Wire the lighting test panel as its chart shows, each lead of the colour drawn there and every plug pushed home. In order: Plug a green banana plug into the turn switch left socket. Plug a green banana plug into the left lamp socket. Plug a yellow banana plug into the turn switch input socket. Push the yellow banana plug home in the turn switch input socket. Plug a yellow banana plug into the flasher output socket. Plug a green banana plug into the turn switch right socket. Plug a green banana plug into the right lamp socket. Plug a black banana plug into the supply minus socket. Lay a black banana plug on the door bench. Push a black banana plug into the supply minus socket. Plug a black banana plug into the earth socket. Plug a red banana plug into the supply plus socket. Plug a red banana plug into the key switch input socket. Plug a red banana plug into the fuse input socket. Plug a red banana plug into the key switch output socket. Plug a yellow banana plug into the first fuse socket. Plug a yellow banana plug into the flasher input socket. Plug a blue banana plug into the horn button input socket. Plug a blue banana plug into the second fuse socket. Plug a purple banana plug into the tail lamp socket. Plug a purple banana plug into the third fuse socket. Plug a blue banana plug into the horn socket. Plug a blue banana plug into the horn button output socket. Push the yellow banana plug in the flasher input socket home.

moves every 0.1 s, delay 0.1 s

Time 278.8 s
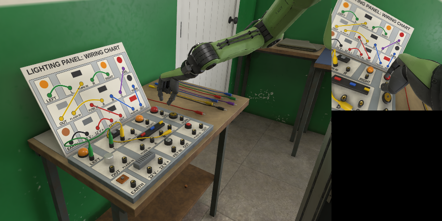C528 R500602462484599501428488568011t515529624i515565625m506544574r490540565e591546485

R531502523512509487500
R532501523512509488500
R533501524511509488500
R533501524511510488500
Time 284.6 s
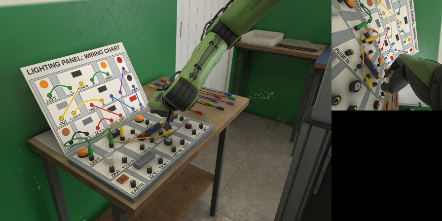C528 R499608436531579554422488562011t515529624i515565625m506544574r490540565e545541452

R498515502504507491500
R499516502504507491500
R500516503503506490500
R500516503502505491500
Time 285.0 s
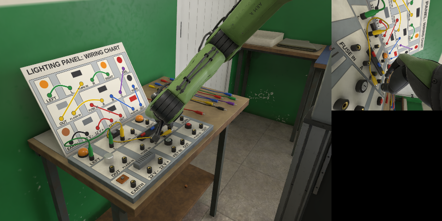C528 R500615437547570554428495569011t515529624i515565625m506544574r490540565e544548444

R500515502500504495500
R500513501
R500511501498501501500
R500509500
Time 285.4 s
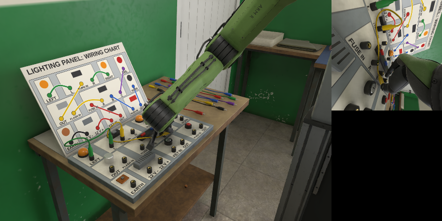C528 R500621438554567552431499573011t515529624i515565625m506544574r490540565e544551438

R500505500499500501500
R500503500499500501500
hold
hold
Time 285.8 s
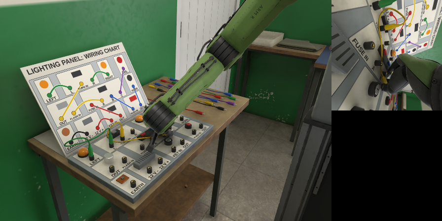C528 R500623438553568550432499573010t514529624i515565625m506544574r490540565e544552438

R501501500
Rt501504500i501496500
R501501499
Rt501504500i501495500
Rt501504500i501493500
R500502500t501504500
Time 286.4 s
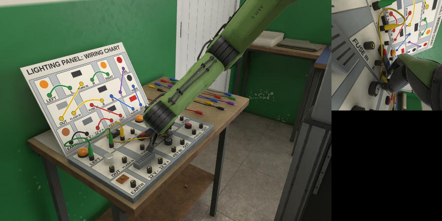C528 R500623438553568550432499573007t515532624i515564626m506544574r490540565e544552438

Rt500505500i501492499
Rt500499500i501491499
Ri501490499
Ri501492499
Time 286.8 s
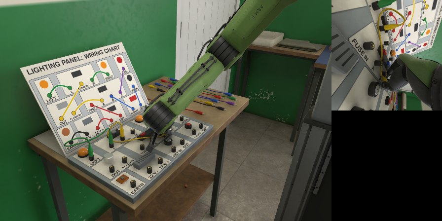C528 R500623438553568550432499573004t514533625i515561627m506544574r490540565e544552438

Rt501510498i502488496m500500499
R502501499t502519494i503481492m500500497r500500497
R502500499499499500500t503524492i505476489
R502496499500497499500m500500497
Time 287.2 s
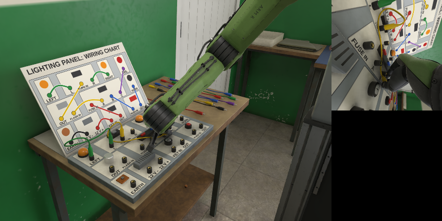C528 R500623438553568550431499573001t515535624i516557626m506544572r490540564e544552438

R501492499500496499500t502520493i504479491m500500497r500500497
R501489498500496499500t502513496i503486495m500500497
R501488498500495499500t501510497i502489496m500500497r500501497
R501488499500494498500m500500497r500501497
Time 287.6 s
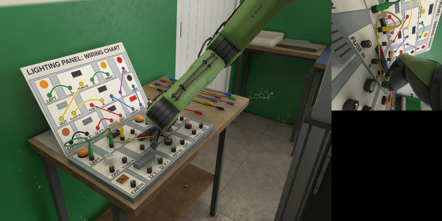C528 R500619437551568553427500569001t515535625i516557626m506544569r490540561e545551440

R501489499500495499500m500500497
R501491499500497499500m500500497r500501497
R501494499500498499500
Rm500501497r500501498
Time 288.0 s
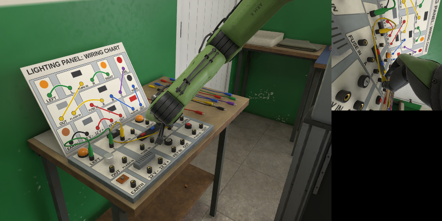C528 R501615437548567557423501564001t515535625i516558626m506544565r490542557e545548443

hold
R500500500500500500500
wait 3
R499498499499499501500
R498496497498497502500
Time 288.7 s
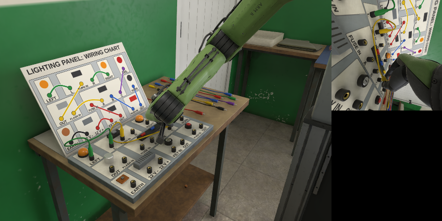C528 R501615437547567557422501563001t515535625i516558626m506545563r490542556e545548444

R496492494497494504500
R494489492495491505500
R492486489493488506500
R492485487492487507500
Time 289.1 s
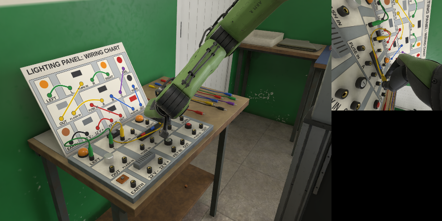C528 R498611434537573558416500554001t515535625i516558626m506545563r490542556e545545447

R492483485492487507500
R493483485492487507500
R492483483492486506500
R491484482492486505500
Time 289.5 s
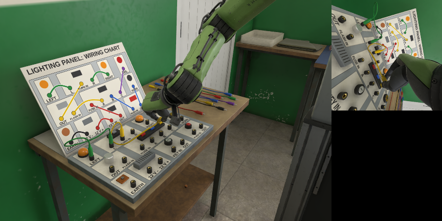C528 R494604427517582554407495537001t515535624i516558626m506545563r490542556e542537454

R490486481492486505500
R490488480491486504500
R489490479491486504500
R487491478490486503500
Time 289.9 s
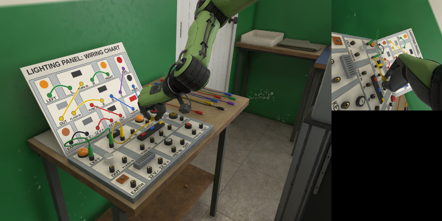C528 R488598418501589545402492517001t515535624i516558626m506545563r490542556e537527459

R485494477490486503500
R484496477490486502500
R484497478490488501500
R485498480491490501500t502511496i502489496r500501500
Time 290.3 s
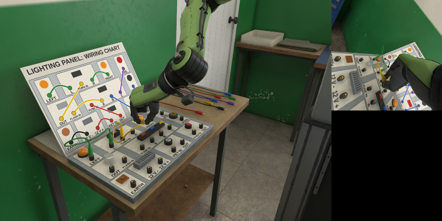C528 R482596407489594531401489498001t515535624i516558626m506545563r490542556e529516460

R489500486493493500500
R493500492496496500500
R497500496498498500500t501510497
hold
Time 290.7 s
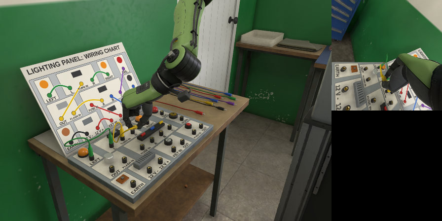C528 R478596401487597522401489490001t515536624i516558626m506545563r490543556e524511458

hold
hold
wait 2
R499500500
hold
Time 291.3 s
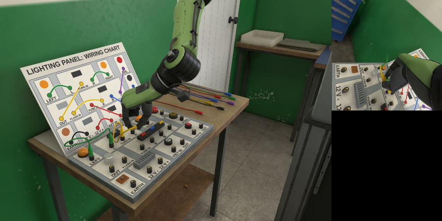C528 R477596401487597521401489490001t515535624i516558626m506545563r490543556e524511458

hold
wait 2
R498500497498499500500
R495500495496498500500
R491502492494496499500
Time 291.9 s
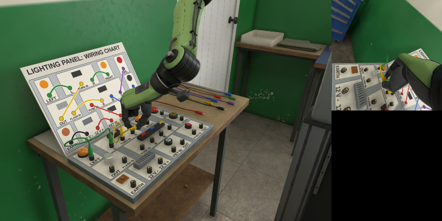C528 R477596401486597520401488489001t515535624i516558626m506545563r490543556e523510458

R488503488491495498500
R486506486488495497500
R485508486486496496500t502512496
R485509488484497496500
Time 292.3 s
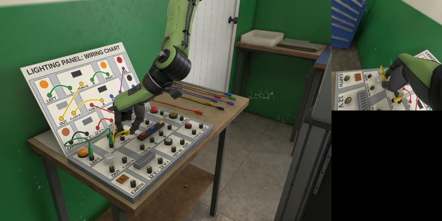C528 R472597396488599507402489484001t515535624i516558626m506545563r490543556e520507457

R486509491484498495500t502514495i502486495
R488509493484499495500t502516495i502484494
R489509494484500495500t502518494i502482493
R491508496484501495500t501511497i501488496
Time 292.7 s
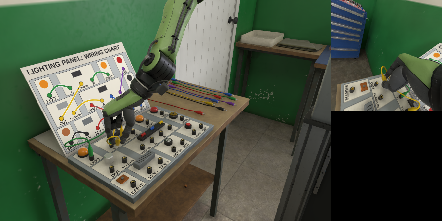C528 R467601391495599484402492483001t515536624i516558626m506545563r490543556e521508457

R492507498484502495500t502510497i502489497
R493507499484502495500
R494506500484502496500t501510497
R495506500485502496500
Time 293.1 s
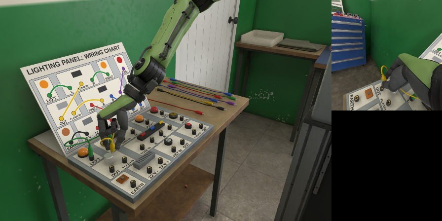C528 R464603389502592461401496487001t516536624i516558626m506545563r490543556e525514458

R496505501485502496500
R497504501485502496500
R498503501486502496500
R499502501489502497500
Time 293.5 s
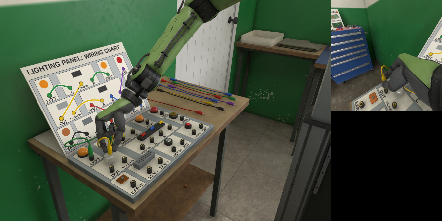C528 R462604389506580441401500490001t515536624i516558626m506545563r490543556e529522457

R500501501492501498500
R500501501494501499500
hold
R500500500499501500500
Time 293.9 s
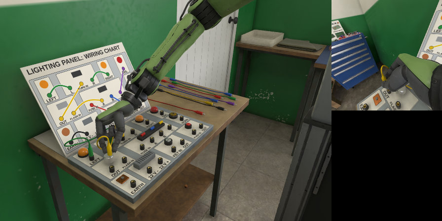C528 R462605389508571430400502492001t515536624i516558626m506545563r490543556e532526456

hold
R500500500500500500500
hold
hold
R500502500500501500500
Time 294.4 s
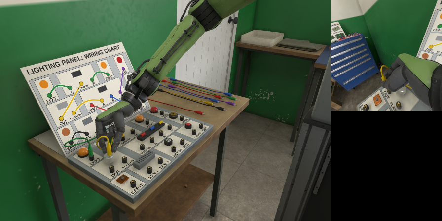C528 R461605389508571430400503492001t515536624i516558626m506545563r490543556e532526456

R501504500500502500500
R501507500500503500500
R501510500500504500500
R500511500501504501500
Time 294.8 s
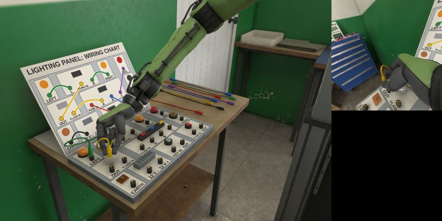C528 R462607389505571429400503495001t515536624i516558626m506545563r490543556e533528455

R501510500501504500500
R501508500501503500500
R501506500501502500500
hold
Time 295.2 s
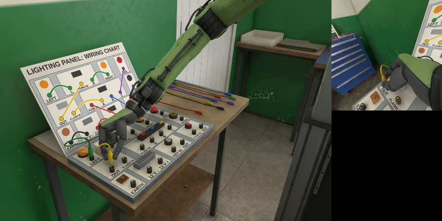C528 R462611390501572430400502500001t515536624i516558626m506545563r490543556e536533454

R500501500500501500500
hold
hold
R501500499
R501501499
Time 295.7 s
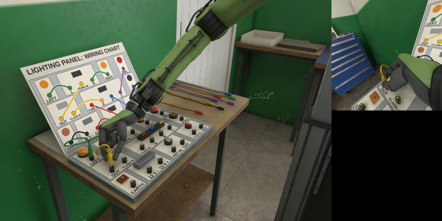C528 R461612390501572430400502502001t515536624i516558626m506545563r490543556e536534454

R501503499499501500500
R501504499499502499500
R501504500
R501504500500501500500
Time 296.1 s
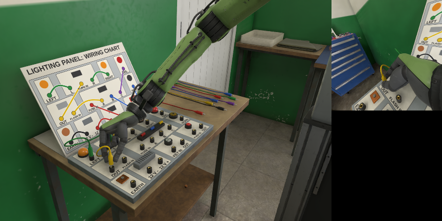C528 R462613389500571430400503503001t515536624i516558626m506545563r490543556e537535453

R500505500500501500500
R500505501500502500500t500511496i502488495
R501506501t500514496i502486495
R501506500500501500500t500516495i502484494
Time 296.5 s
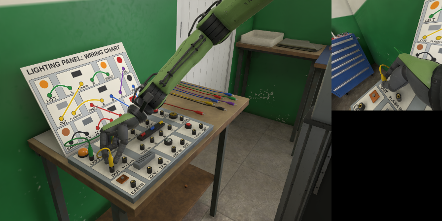C528 R462614389498571429400503505001t516536624i516558626m506545563r490543556e538537452

R501507500500502500500t500518493i502482493
R501508501t500519493i503479492
R501508501t501521492i504477491
R501507500501501500500i504478491
